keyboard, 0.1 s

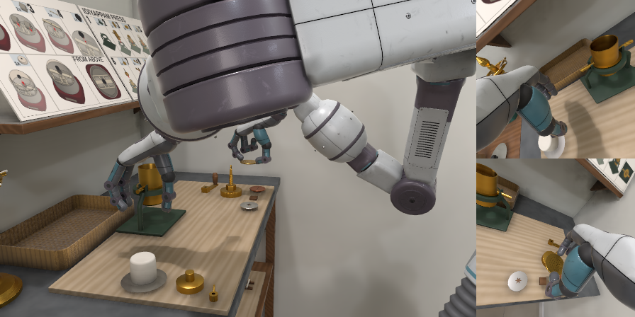R 35 294 1141, -2 100 1, -82 -3 58, 28, tips 24 25 134, 25 91 135, 9 56 79. L -202 289 780, -1 100 0, 98 1 -20, 72, tips 22 -11 153, 30 -104 155, 5 -104 155. Base. Camera 433, 0 24 97, 100 0 0

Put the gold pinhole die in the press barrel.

R> a15 r8 s10 e3 x15 L> d3 f8 s20 e4
